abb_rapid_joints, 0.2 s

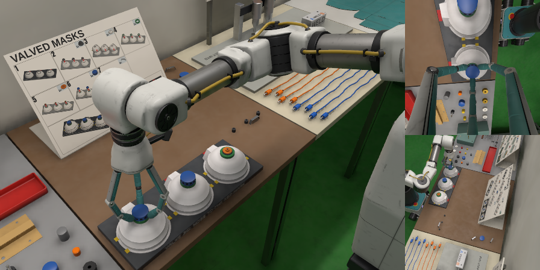R joints 71 7 -85 106 73 -95 -49, 436 158 81, -4 4 -100, -83 56 6, 31, tips 0 -20 199, 18 11 199, -21 13 200. Torso joints 381. Base. Camera 11 396 719, 53 -53 -67, -71 -71 0
MoveAbsJ [70.9,6.8,-85.1,105.6,72.9,-95.0,-48.9], vmax, fine, tool0;
g_MoveTo 31.3;
Set_thumb [0.0,-20.2,198.8];
Set_index [18.4,11.5,199.5];
Set_middle [-20.7,12.7,199.5];
Set_torso [381.5];
Set_base [0.0,0.0,0.0];

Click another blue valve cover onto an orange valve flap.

MoveAbsJ [71.1,6.8,-84.8,105.7,73.3,-95.3,-48.8], vmax, fine, tool0;
g_MoveTo 34.2;
Set_thumb [0.0,-22.5,198.9];
Set_index [19.0,12.0,199.1];
Set_middle [-21.3,13.3,199.2];
Set_base [0.0,-0.1,0.0];
